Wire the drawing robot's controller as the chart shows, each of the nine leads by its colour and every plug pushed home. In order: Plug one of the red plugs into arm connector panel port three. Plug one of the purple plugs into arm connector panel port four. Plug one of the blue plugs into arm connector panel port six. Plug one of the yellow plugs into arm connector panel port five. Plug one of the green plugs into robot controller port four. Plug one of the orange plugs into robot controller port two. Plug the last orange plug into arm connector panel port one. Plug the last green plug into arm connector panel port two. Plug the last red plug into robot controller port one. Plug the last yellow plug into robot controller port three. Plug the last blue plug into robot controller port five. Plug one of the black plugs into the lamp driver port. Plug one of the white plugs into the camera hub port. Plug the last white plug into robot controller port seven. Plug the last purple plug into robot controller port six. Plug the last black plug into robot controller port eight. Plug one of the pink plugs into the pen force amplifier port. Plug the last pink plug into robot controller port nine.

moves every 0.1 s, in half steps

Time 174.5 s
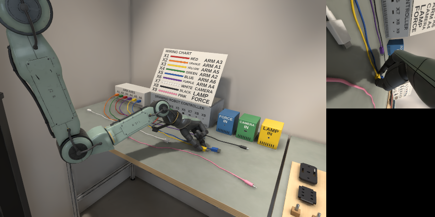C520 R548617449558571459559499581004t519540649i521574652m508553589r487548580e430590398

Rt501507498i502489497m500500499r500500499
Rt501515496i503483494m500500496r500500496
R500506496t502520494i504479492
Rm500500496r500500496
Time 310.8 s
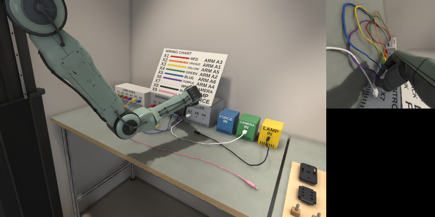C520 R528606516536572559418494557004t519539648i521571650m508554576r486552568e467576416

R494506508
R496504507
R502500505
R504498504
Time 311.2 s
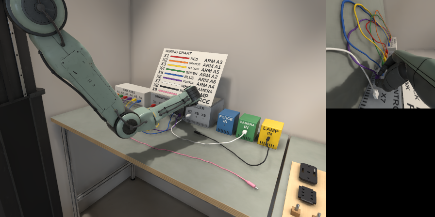C520 R528607518536572559418494557004t519539648i522571650m508554576r486552568e467576417

R503498504
R503500504t502508498
Rt502510498i501492498
Rt501511497i501491497
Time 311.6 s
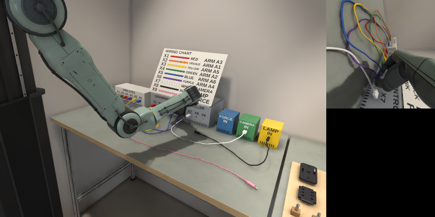C520 R528607518536572559418494557003t520540649i522571650m508554576r486552568e468575417

Rt501513497i502489497
Rt501514496i502487496
Rt501515495i502486495
Rm500500499r500500499
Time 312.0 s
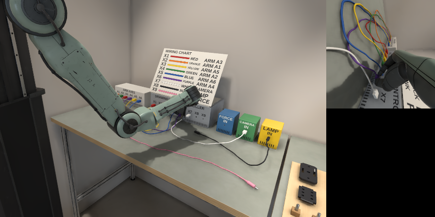C520 R528607518536572559418494557003t520540648i522570650m508554576r486552568e468576417

R502500501
R499500497
R495500493
R490500488t501511497i501491497
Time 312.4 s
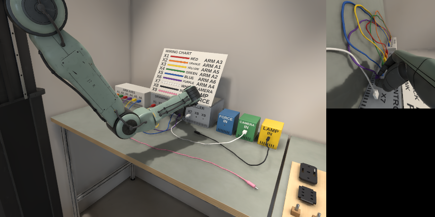C520 R527607517536572559418494557003t519540648i521570649m508554575r486552567e467576417

R486500482t502507499i501495499
R483498476m500500501r500500501
R479500470
R477500466t501507498i501493498
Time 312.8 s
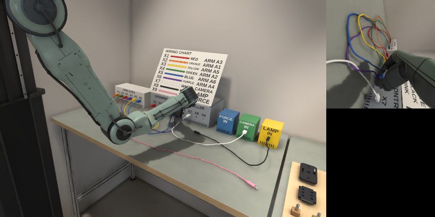C520 R523607511536572559418494557004t520540649i522572650m508554576r486552568e463579413

R479500470
R487500485499500502500
hold
hold
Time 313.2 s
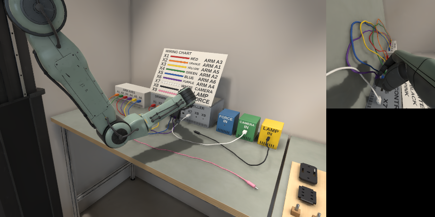C520 R521607508536572559418493557004t520540649i522571650m508554576r486552568e460581410

hold
hold
hold
hold
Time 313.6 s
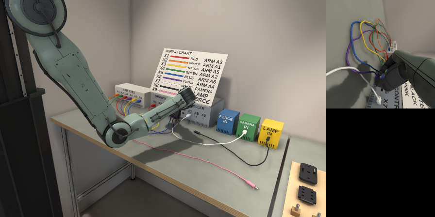C520 R521606508536572559418493557004t520540649i522571650m508554576r486552568e460581410

R495500487500504500500
R489500472500508500500
R481498457501516498500
R477498446499524497500
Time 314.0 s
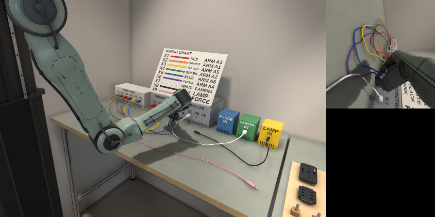C520 R518606501541572556424494565003t520540649i522571650m508554576r486552568e454585405

R470500438498536499500i501492497
R466500434498546499500t502509498i501491497
R465500431497550496500t502511497i501490497
R466500432497552496500t502512496i501488496
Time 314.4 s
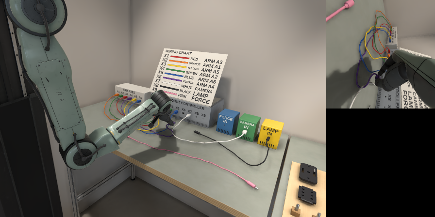C520 R512606485558572536451496587003t520540649i521571650m508554576r486552568e435591392

R466500432497552496500t502513496i502487496
R469500436497552496500t503514496i503485495r500500499
R472506439497550496500
R474516445496546498500i502485495m500501499
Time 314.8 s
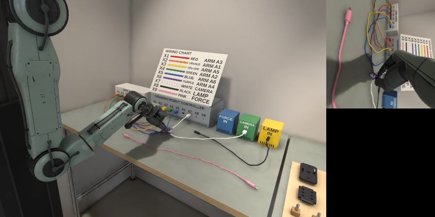C520 R506607470569572510487498599003t520540649i522571650m508554576r486552567e418591378

R478526458496538498500
R486534471497528496500
R493538483499516497500
R496536494498508499500
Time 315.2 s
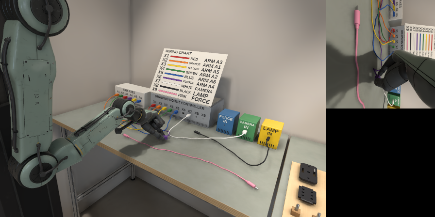C520 R503614463570571496506499600003t522540649i521571650m508555575r486552567e413590370

R498520499
R498508499t500514496
hold
Rt499510497i502490496
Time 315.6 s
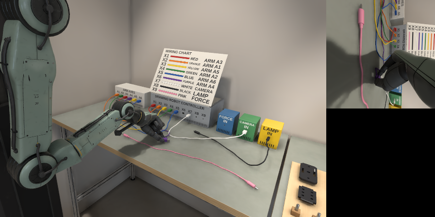C520 R503616463571571495507500600003t521540649i521571650m508555575r486552567e412590369

Rt499506499i501493498
Rm500499501r500500501
hold
Rt500503499i501496499
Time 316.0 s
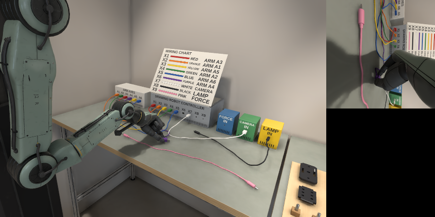C520 R503616463570571495506500600004t521540649i521572650m508554576r486552568e413590369

Rt500500499i500499500m500501499r500500499
Ri500500499
Rt500499500i500501500
hold
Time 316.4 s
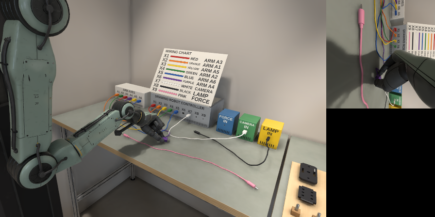C520 R503616463570571496506500600007t521538649i521574650m508555575r486552567e413590369

Rt500499500i500501500
Rt500496500i500503499
Rt499493500i499507500m500501504r500498506
Rt499495500i499506500m500499506r500499507
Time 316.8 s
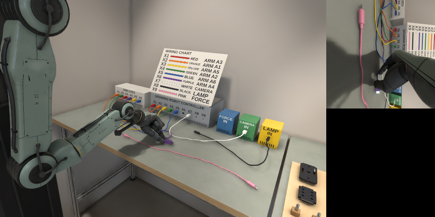C520 R503616463570571495506500600015t520533649i521579650m508555577r487550570e413590369

Rm500498510r500500508
Rm500499505r500499506
Rm500498505r500498505
Rm500499504
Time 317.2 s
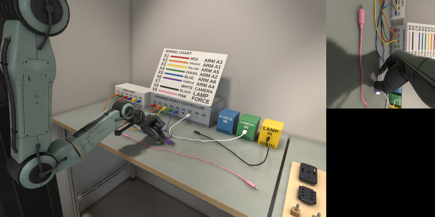C520 R503616463570571495506500600016t520532649i520581650m508552585r487549578e413590369

Rm500499504r500499502
Rr500500501
Rm499501502
hold
R500492500501500503500m500501501
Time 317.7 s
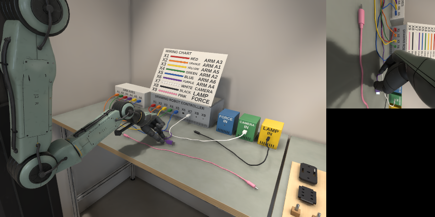C520 R503616463570571496506500600016t520532649i520581650m508552589r487548580e413590369

R503478499502500510500
R509468500502500519500
R520464501501500525500
R525468499500500527500
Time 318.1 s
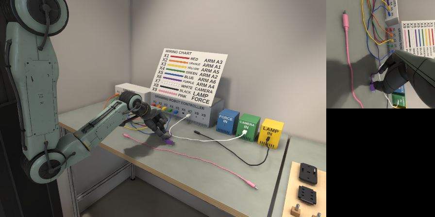C520 R505609463559581497506499600016t520532649i520581650m508553589r487548580e416591376

R525478499501500525500
R521486499500500518500
R512494499500500509500
hold
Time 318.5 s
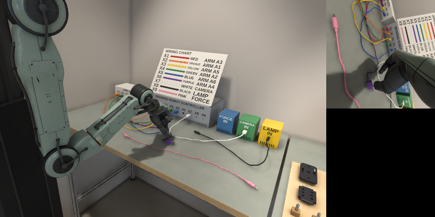C520 R508607463550587498506499600016t520532649i520581650m508553589r487548580e423592383

hold
hold
hold
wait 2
R502504496498510495500t499504500i500498500
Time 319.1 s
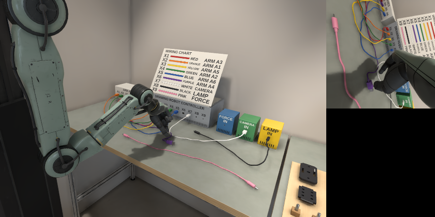C520 R508607463550586497507500600016t520532649i520581650m508553589r487548580e423592383

R503508495496520489500t499505500i500496500
R503510495495526482500
R506512492494530477500i500498500
R506514492494532477500i500501500
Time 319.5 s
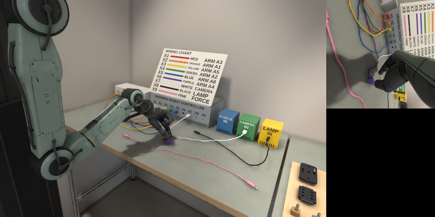C520 R510609461559578481528501596010t519536649i521577650m508553589r487548580e420591380

R506516492494532477500t500501500i500499500
R506518496495524482500t501506499i501495499m500500499r500500499
R504518502498512490500t500499500i500499500
R501518503498504495500t500498500i500500501m500500501r500500501
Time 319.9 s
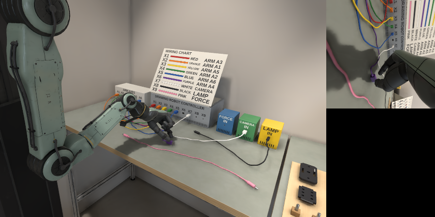C520 R511613460564571470542500591007t519538649i521575650m508553589r487548579e420591378

R502516501m500500501r500500501
R503510504500500500500
R502506505
R503502508i500500499
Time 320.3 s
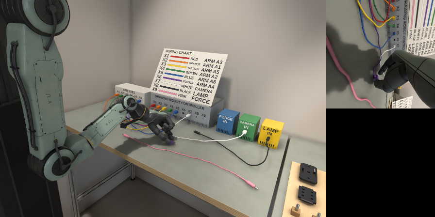C520 R512615461564571470543500590009t519536649i521576651m508553590r487548580e421591379

R505498512
R505496513
R505496513
R505496512
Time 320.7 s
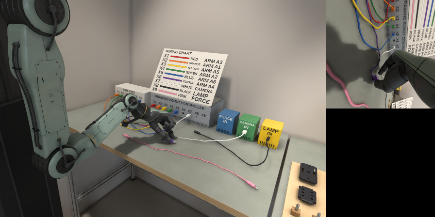C520 R513614463564571470543500590009t519536649i521576650m508553590r487548580e422592381

R505498509
R504498506
hold
R499498497
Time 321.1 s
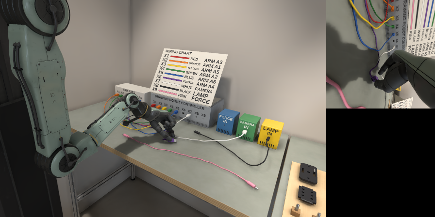C520 R514614464564571470543500590009t519536649i521576650m508553590r487548580e423592383

R497498492
R495502491
R494508490
R495510491
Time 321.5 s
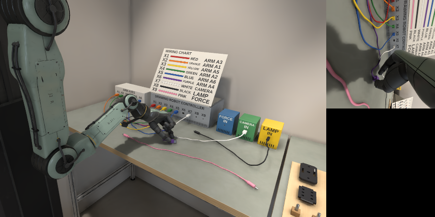C520 R512615462564571470543500590009t519536649i521576650m508553590r487548580e422592381

R498510495
R499512497
R501512498
hold
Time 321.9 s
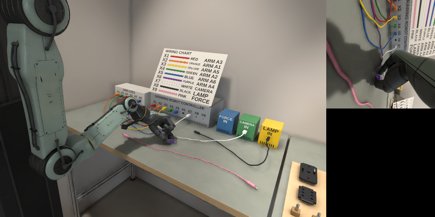C520 R513617462564571470543500590009t519536649i521576650m508553590r487548580e421591379

R500502500
hold
hold
Ri500500501
hold
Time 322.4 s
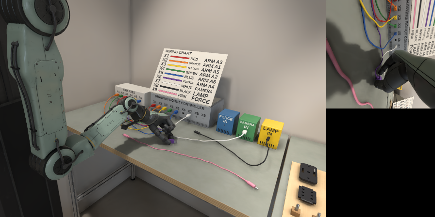C520 R512617462564571470543500590009t519536649i521576650m508553590r487548580e421591379

hold
hold
R500492500
R501484498t500499500i499503500
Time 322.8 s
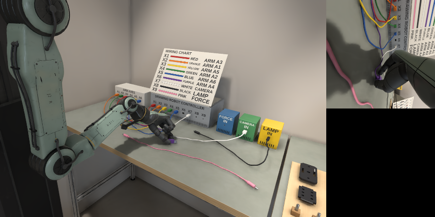C520 R512617462564571470543500590009t519536649i521576651m508553590r487548580e421591379

R500476496500496500500
R500476491500492500500i500502500
R499482479500482500500
R498492468499474502500
